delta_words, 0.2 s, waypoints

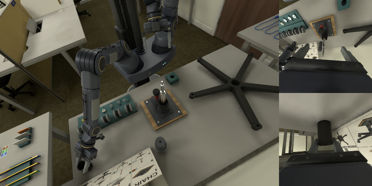R -425 683 69, -41 62 -67, 86 0 -52, 47. L 21 412 574, 1 85 -52, 100 0 3, 110. Base. Camera 1426, -15 80 58, 98 18 0

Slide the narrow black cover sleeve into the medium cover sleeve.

R right 12 up 57 away 12 tipaway 0 close 3 L right 0 tipaway 0 close 1 B500500500
